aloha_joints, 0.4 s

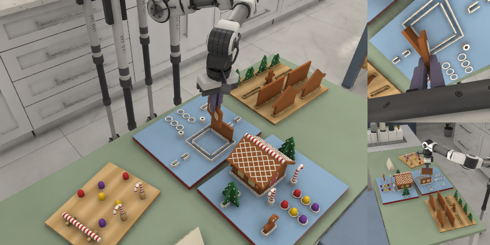R joints -22 109 91 86 70 91 -44, 756 -214 144, -1 0 -100, -34 -94 0, 7. Torso joints 555. Base. Camera 1254 -779 781, -55 48 -68, 66 75 0
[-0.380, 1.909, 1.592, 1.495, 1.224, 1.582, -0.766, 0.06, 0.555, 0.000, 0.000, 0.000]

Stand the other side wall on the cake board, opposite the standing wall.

[-0.160, 1.859, 1.708, 1.316, 1.257, 1.513, -1.138, 0.00, 0.555, 0.000, 0.000, 0.000]
